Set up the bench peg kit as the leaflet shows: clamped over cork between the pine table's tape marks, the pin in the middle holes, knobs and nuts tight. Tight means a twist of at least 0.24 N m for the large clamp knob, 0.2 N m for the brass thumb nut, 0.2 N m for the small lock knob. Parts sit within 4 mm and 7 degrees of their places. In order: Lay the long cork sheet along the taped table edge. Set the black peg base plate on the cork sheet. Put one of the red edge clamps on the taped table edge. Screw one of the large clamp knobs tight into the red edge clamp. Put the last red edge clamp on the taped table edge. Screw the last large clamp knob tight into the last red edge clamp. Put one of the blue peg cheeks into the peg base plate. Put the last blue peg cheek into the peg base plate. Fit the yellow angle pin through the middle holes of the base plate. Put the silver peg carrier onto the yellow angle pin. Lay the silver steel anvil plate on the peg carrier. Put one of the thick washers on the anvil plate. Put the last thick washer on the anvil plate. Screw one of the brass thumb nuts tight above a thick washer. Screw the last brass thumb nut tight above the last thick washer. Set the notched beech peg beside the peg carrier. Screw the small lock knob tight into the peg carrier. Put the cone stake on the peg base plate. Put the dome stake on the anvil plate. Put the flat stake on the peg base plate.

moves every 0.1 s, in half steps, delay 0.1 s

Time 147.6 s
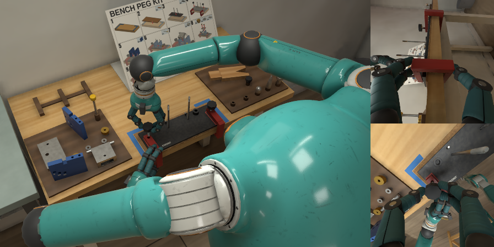C549 R475711429500600500599500486023t500479645i512519646m488520646e548647446 L483735415543500590502600500070t500545645i512457647m488458647e433674327

R500510500
R500510500
R500510500
R501510498
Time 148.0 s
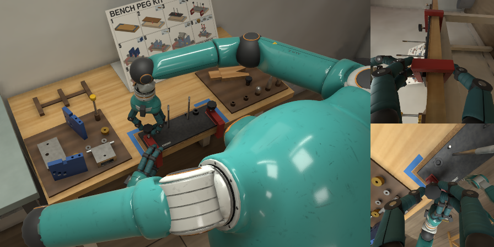C549 R475714429500600500599500486023t500479645i512519646m488520646e548649446 L483735415543500590502600499070t500545645i512457647m488458647e433674327

R503512500
R502514501
R500498500 L500500500500500500500
R501498498
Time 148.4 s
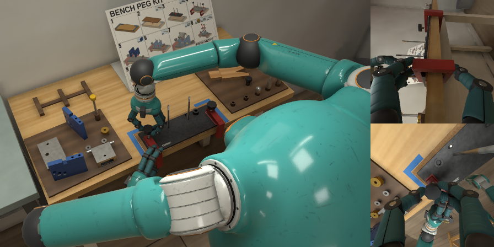C549 R475714429500600500599501486023t500479645i512519646m488520646e548649445 L483736415543500590502600499070t500546645i512459647m488459647e433674327

hold
R502500501
hold
hold
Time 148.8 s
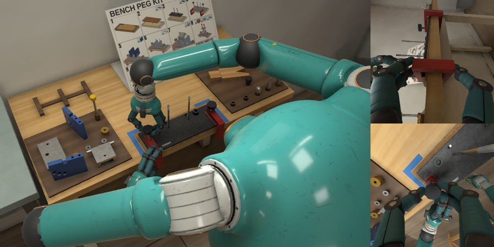C549 R475714429500600500599500486023t500479645i512519646m488520646e548649445 L483736415543500590502600499070t500546645i512458647m488459647e433674327

hold
R502502501
R502504501
R500506500
hold
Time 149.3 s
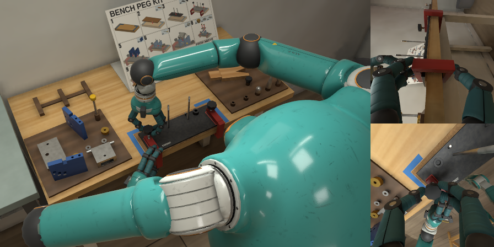C549 R475715429500600500599500486023t500479645i512519646m488520646e548649445 L483736415543500590502600499070t500546645i512458647m488459647e433674327

R500502500
hold
R500504500
R500504500
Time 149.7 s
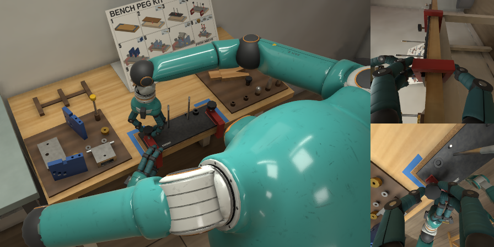C549 R475716429500600500599500486023t500479645i512519646m488520646e548650445 L483736415543500590502600499070t500546645i512458647m488459647e433674327

hold
hold
R502500501500544500500t500519493i500484495
R502500501500588500500t500517494i500486496m500485495
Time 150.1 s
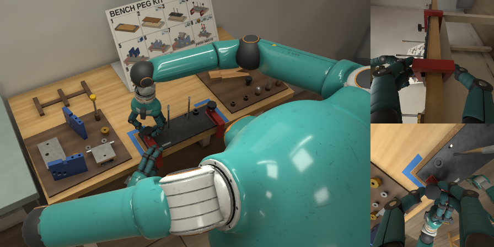C549 R475716429500600500598500482023t500479645i512519646m488520646e548650445 L483736415543500590502600499070t500546645i512458647m488459647e433674327

R502500501500604500500t500516494
R502500501500604500500t500516495i500487496m500486496
R503500500502604501500t500515495i500488496m500487496e502504501
R503498500502606501500
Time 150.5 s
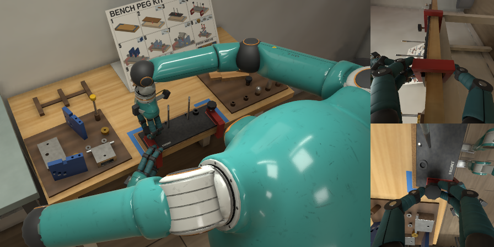C549 R475716429500600500565500424024t500479645i512519647m488520646e549653445 L483736415543500590502600499070t500546645i512458647m488459647e433674327

R502498501502606501500t500515495m500488496
R502500501500606500500i500489496
R500500500499606502500t500514495
R503500500502606501500
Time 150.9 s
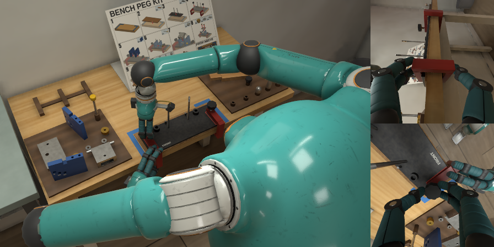C549 R476716429500600500481500402024t500478645i512519647m488520646e549654445 L483736415543500590502600499070t500546645i512458647m488459647e433674327

R503500500502604501500e503506500
R501500498500606500500
R501500498500606500500
R501500498502606501500
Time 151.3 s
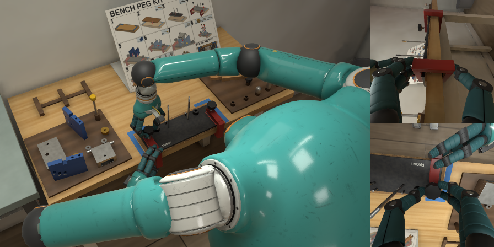C549 R476716429500600500416500445024t500478645i512519647m488520646e549657444 L483736415543500590502600499070t500546645i512458647m488459647e433674328

R501500498502604501500
R501500498500606500500
R501500498500606500500e501510496
R500500497502604501500
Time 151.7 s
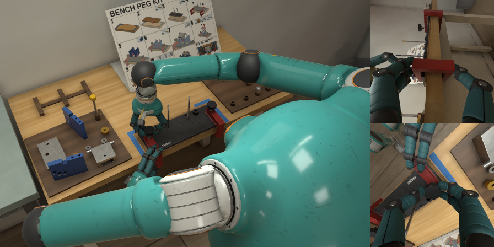C549 R476716429500600500401500512024t500478645i512519647m488520646e550660443 L483736415543500590502600499070t500546645i512458647m488459647e433674328

R500500497502606501500
R500500497502606501500
R498498499502606501500
R498500499499604502500
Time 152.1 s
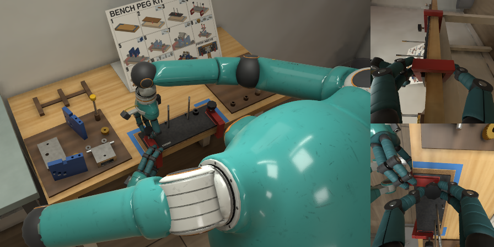C549 R476716429500600500439500579024t500478645i512519646m488520646e549664441 L483736415543500590502600499070t500546645i512458647m488459647e433674328

R498500499500606500500e500514493
R500500500502606501500
R499498502502606501500
R498498499502604501500
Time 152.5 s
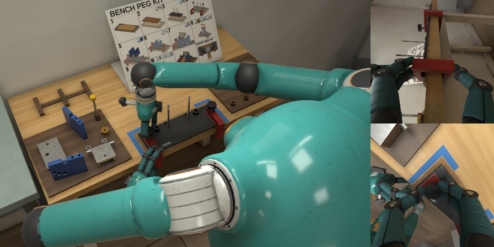C549 R476716429500600500523500597024t500478645i512519646m488520646e549667439 L483736415543500590502600499070t500546645i512458647m488459647e432674327

R498500499500606500500
R500500500500598500500e498512486
R500500500502562501500
hold
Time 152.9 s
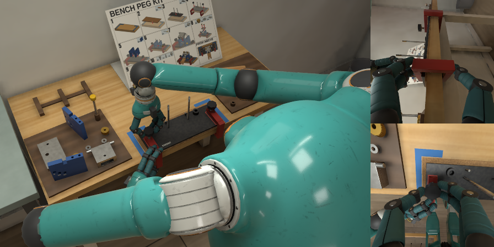C549 R475716429500600500583500556024t500478645i512519646m488520646e549671436 L483736415543500590502600499070t500546645i512458647m488459647e432674327

hold
hold
R500502500500500500500t500507498i500495498m500494498
R500502500498494499500t500499500i500499500m500499500
R500502500498456499500t500498500i500501500m500502500
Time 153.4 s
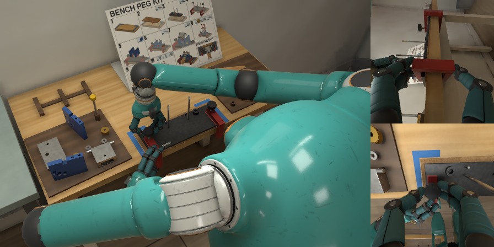C549 R475716429499600501585500553024t500478645i512519647m488520646e549672435 L483736415543500590502600499070t500546645i512458647m488459647e433674327

R501500498500414500500t500498500i500503500m500503500
R503498500500396500500t500497500i500504500m500504500
R503498500500394500500t500493500i500509500m500508500
R503500500501394498500t500494500i500508500e501476516
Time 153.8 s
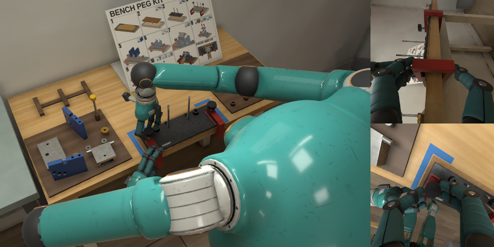C549 R475716429500600500546500589030t500475646i512522647m488523647e549669437 L483736415543500590502600499070t500546645i512458647m488459647e433674327

R501500498500394497500
R502500501498394499500
R502502501498392499500
R502500501500392500500
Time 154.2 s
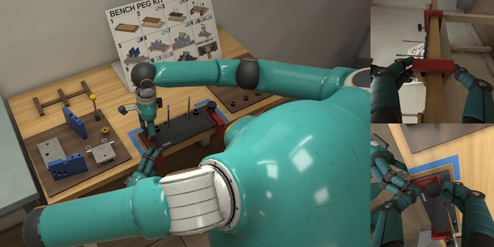C549 R476717429500600500459500591043t500469646i512529647m488530647e550665440 L483736415543500590502600499070t500546645i512458647m488459647e433674327

R502498501500394500500
R502498501498394499500e501478513
R500500503498394499500
R500500503500394500500
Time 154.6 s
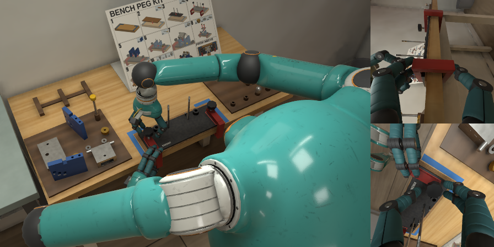C549 R476716429500600500409500542043t500469646i512530647m488530647e550661443 L483736415543500590502600499070t500546645i512458647m488459647e433674327

R500500503501394498500
R499498502500392497500
R499500502498392499500
R499500502500392500500
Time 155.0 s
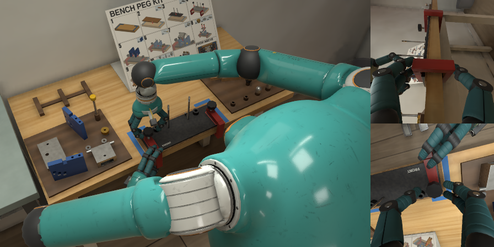C549 R476716429500600500411500454043t500469646i512530647m488530647e549658444 L483736415543500590502600499070t500546645i512458647m488459647e433674327

R499498502500394500500
R498498499498394499500e498482503
R498500499498394499500
R499500502501394498500
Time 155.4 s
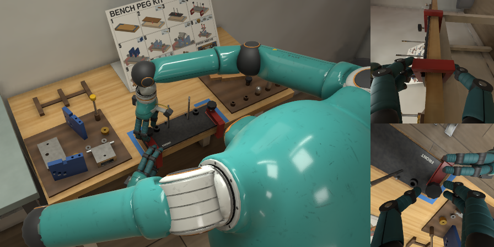C549 R476716429500600500462500408043t500469646i512530647m488530647e549655445 L483736415543500590502600499070t500546645i512458647m488459647e433674327

R499500502500392500500
R498500499500392500500
R498500499500394500500
R498500499501392498500
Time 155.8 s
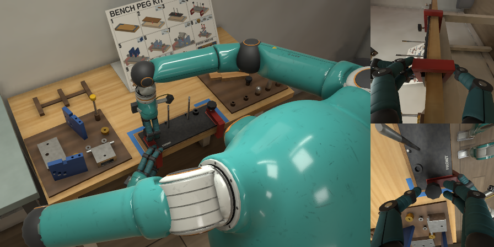C549 R475717429500600500549500413043t500469646i512530647m488530647e549653445 L483736415543500590502600499070t500546645i512458647m488459647e433674327

R498500499501394498500t500505500i500495500m500495500e497484500
R500498497498392499500
R501498498498402499500t500506500i500495500m500495500
R501500498500438500500t500506500i500495500m500495500
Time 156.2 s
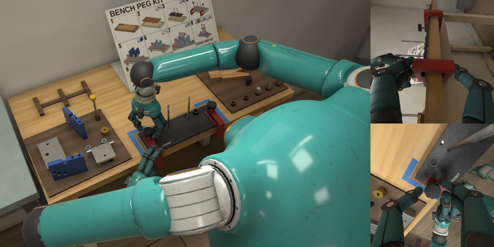C549 R475716429500600500594500466037t500472646i512527647m488527647e548651445 L483736415543500590502600499070t500546645i512458647m488459647e433674327

Rt500506500i500495500m500495500
Rt500501500i500495500m500495500
R500500500500508500500i500495500m500495500
R500500500500546500500i500495500m500499500
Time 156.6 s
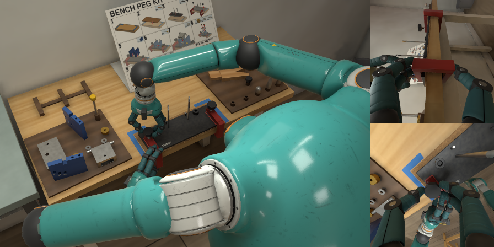C549 R475716429500600500600500492028t500476646i512521647m488522647e548650445 L483736415543500590502600499070t500546645i512458647m488459647e433674327

R502500501500586500500t500502499i500499499m500499499
R502500501500604500500t500508497i500497498m500495498e502504501
R500500500502608501500t500514496i500494498m500490497
R502500501502610501500t500516495i500491497m500487496
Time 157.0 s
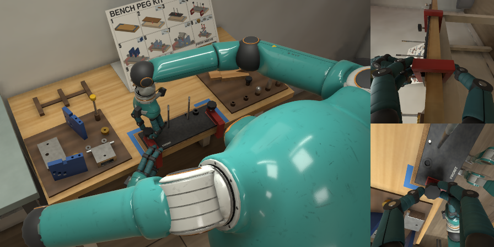C549 R475716429500600500582500442026t500476645i512519646m488521647e548651445 L483736415543500590502600499070t500546645i512458647m488459647e433674327

R502500501500612503500
R502500501499610502500t500513495
R502500501500610500500i500491497e501506498
R502500501502608501500
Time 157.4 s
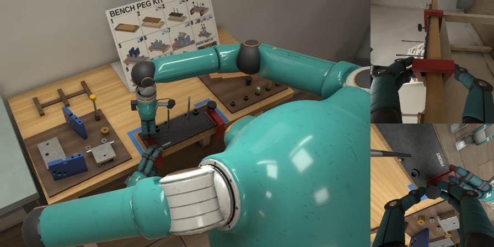C549 R476716429500600500512500401024t500479645i512518646m488521647e549654445 L483736415543500590502600499070t500546645i512458647m488459647e433674327

R502500501502608501500
R502500501500610500500
R500498500500610500500
R501500498502610501500e502508497
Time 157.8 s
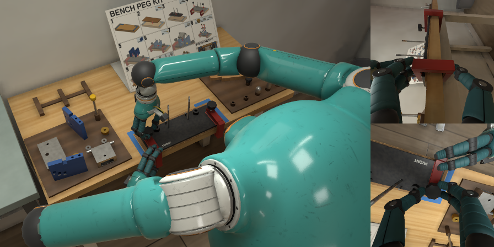C549 R476717429500600500428500430024t500479645i512518646m488521647e549656445 L483736415543500590502600499070t500546645i512458647m488459647e433674328

R501500498502610501500
R500498500502610501500
R501500498500610500500
R501500498500610500500
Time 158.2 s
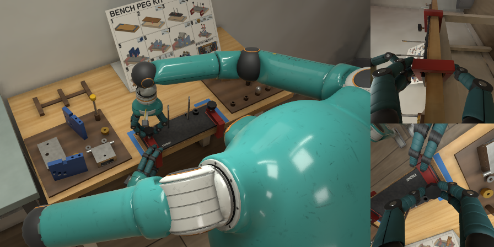C549 R476717429500600500400500506024t500479645i512518646m488521647e550659443 L483736415543500590502600499070t500546645i512458647m488459647e433674328

R498498499502610501500
R498498499502610501500e501512496
R498498499502610501500
R498498499502608501500
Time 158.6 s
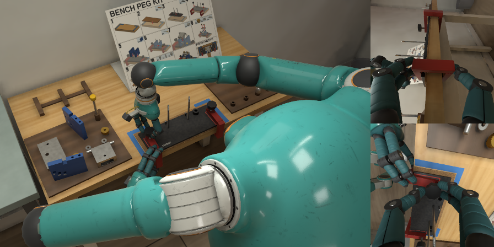C549 R476717429500600500430500571024t500479645i512518646m488522647e549663442 L483736415543500590502600499070t500546645i512458647m488459647e433674328

R500498497502610501500
R500500497500610503500
R498500499500610503500e500514490
R500498500500608500500t500512496m500486495
